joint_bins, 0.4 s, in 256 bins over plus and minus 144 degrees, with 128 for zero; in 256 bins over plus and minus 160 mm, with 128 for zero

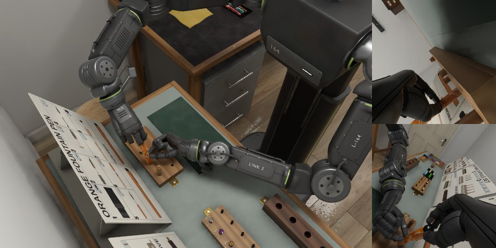R joints 90 34 -94 67 127 -67 -56, 581 -113 176, -10 4 -99, 11 99 3, 11, tips 13 27 105, 20 51 105, 5 51 105, -9 33 55, -18 33 50. L joints 37 19 -68 90 -18 -11 -26, 556 -102 69, 96 -26 -14, 26 97 0, 0, tips 13 -35 103, 14 -47 105, 5 -37 58, -8 -34 52, -18 -34 47. Torso joints 748. Base. Camera 791 344 917, -37 -45 -81, -78 63 0

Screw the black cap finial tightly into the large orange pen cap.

133 133 121 141 118 143 157 0 129 136 124 127 124 126 128 124 126 128 128 126 129 128 126 128 128 128 128 128 128 128 0 128 128 128 128 128 128 128 128 128 128 128 128 128 128 128 128 128 128 128
